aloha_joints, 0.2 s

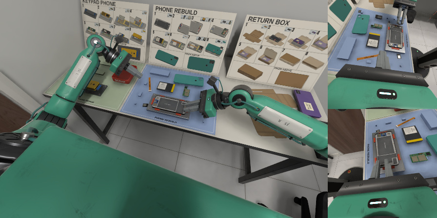R joints 63 35 -79 111 -87 44 -31, 491 52 48, -6 80 -60, 100 8 0, 14. L joints 25 45 -6 99 -78 93 -59, 557 308 99, 6 -82 -57, -100 -8 0, 0. Torso joints 555. Base. Camera 123 26 534, 54 20 -81, 34 -94 0
[0.439, 0.787, -0.105, 1.729, -1.365, 1.620, -1.037, 0.00, 1.107, 0.611, -1.385, 1.931, -1.526, 0.773, -0.549, 0.13, 0.555, 0.000, 0.000, 0.000]

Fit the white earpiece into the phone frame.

[0.439, 0.787, -0.105, 1.729, -1.365, 1.620, -1.037, 0.00, 1.097, 0.603, -1.391, 1.922, -1.536, 0.765, -0.553, 0.12, 0.555, 0.000, 0.000, 0.000]
